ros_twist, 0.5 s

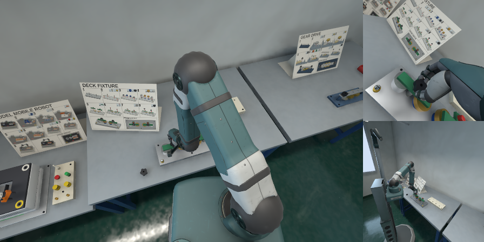R 393 230 110, -3 8 -100, 90 43 1, 25, tips 12 26 124, 25 67 125, 7 66 124. Base. Head 2 58. Camera 9 176 947, 53 2 -85, 3 -100 0

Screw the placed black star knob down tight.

twist: {linear: {x: -0.001, y: -0.004, z: -0.002}, angular: {x: 0.96, y: 0.14, z: -1.01}}
gripper: {position: 0.010}
thumb: {thumb_x: 0.003, thumb_y: 0.002, thumb_z: -0.001}
index: {index_x: -0.001, index_y: -0.002, index_z: -0.001}
middle: {middle_x: 0.000, middle_y: 0.000, middle_z: 0.000}
cmd_vel: {linear: {x: 0.000, y: 0.000}, angular: {z: 0.000}}
head: {pan: 0.00, tilt: 0.00}
